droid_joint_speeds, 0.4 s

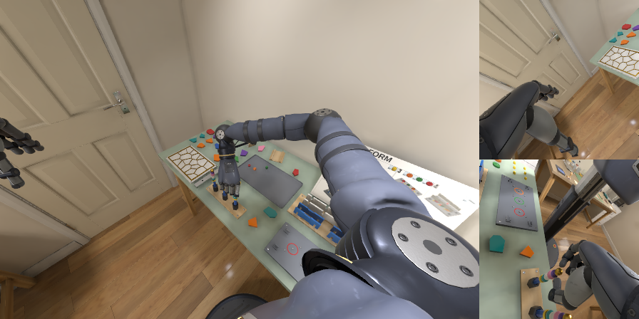R joints 87 42 -105 85 123 -90 -121, 454 -216 148, 0 1 -100, -94 35 1, 12, tips 18 28 106, 17 66 108, 7 44 74, -10 40 66, -21 39 59. L joints 76 37 -35 107 55 -114 43, 549 216 440, 0 0 -100, -100 0 0, 96, tips 15 12 123, 21 -106 124, 4 -106 125, -13 -107 122, -28 -104 102. Torso joints 756. Base. Head -31 43. Camera 122 -42 672, 62 -37 -69, -51 -86 0

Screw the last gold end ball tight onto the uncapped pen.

[0.20, -0.36, -0.27, 0.18, -0.51, -0.43, -1.21, 0.87, 0.000, 0.000, 0.000, 0.000, 0.000, 0.000, 0.000, 0.000, 0.000, 0.000, 0.000, 0.000, 0.000, 0.000, 0.000, 0.03, -0.01, -0.01, -0.02, 0.01, -0.01, 0.00, 0.00, 0.000, 0.000, 0.000, 0.000, 0.000, 0.000, 0.000, 0.000, 0.000, 0.000, 0.000, 0.000, 0.000, 0.000, 0.000, -0.010, 0.000, 0.000, 0.000, 0.00, 0.00]
